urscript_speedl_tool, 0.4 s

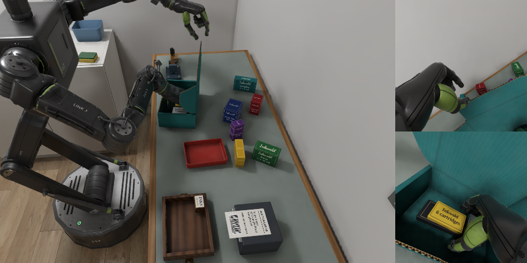R -67 763 885, 5 98 17, 100 -3 -8, 80, tips 15 0 124, 21 94 126, 4 94 125, -12 94 122, -28 95 107. L 17 464 951, 35 90 -24, -92 38 7, 13, tips 15 -27 125, 15 -66 125, 6 -43 74, -10 -40 66, -21 -39 60. Base. Camera 789, 1 72 69, 100 -1 0

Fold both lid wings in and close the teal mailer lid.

speedl(in_tool([0.000, 0.000, 0.005, 0.00, 0.00, 0.00]), a=5) # right
rq_move(44) # right
set_thumb([0.000, 0.000, 0.000]) # right
set_index([0.000, 0.000, 0.000]) # right
set_middle([0.000, 0.000, 0.000]) # right
set_ring([0.000, 0.000, 0.000]) # right
set_little([0.000, 0.000, 0.000]) # right
speedl(in_tool([-0.003, 0.007, 0.019, 0.00, 0.00, 0.00]), a=5) # left
rq_move(223) # left
set_thumb([0.000, -0.004, 0.000]) # left
set_index([0.001, 0.003, 0.000]) # left
set_middle([0.000, 0.000, 0.000]) # left
set_ring([0.000, 0.000, 0.000]) # left
set_little([0.000, 0.000, 0.000]) # left
set_base([0.000, 0.000, 0.000])
